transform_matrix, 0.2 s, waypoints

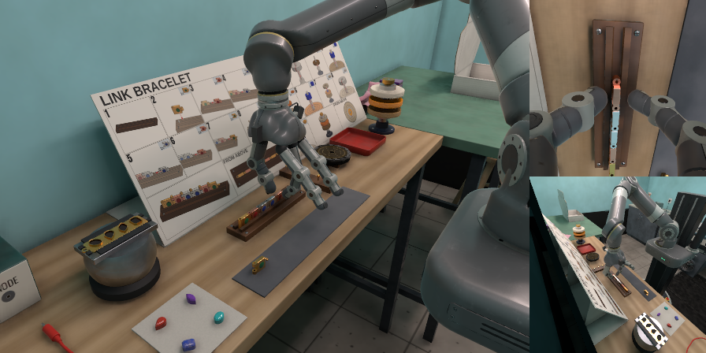R 505 6 50, -9 0 -100, -100 0 9, 20, tips 0 -23 176, 30 122 159, 0 20 178, -30 121 160. Camera 79 600 473, 54 -69 -48, -79 -61 0
matrix: 0.004 -0.996 -0.085 0.505 -1.000 -0.004 -0.001 0.006 0.000 0.085 -0.996 0.050; gripper: 0.020; thumb: 0.000 -0.023 0.176; index: 0.030 0.122 0.159; middle: 0.000 0.020 0.178; ring: -0.030 0.121 0.160

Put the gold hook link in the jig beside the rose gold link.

matrix: 0.000 -0.996 -0.084 0.501 -1.000 0.000 -0.001 0.015 0.001 0.084 -0.996 0.068; gripper: 0.019; index: 0.030 0.124 0.157; ring: -0.030 0.124 0.157
